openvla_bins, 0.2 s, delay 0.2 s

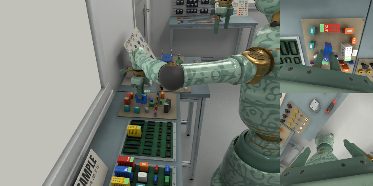R 457 -360 1126, 6 85 53, 70 -41 58, 110. L 5 12 1022, 5 84 53, 38 -51 77, 21. Base. Camera 621, -6 -85 -53

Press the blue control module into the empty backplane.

128 128 128 128 128 128 255 122 148 92 128 120 123 0 128 128 128
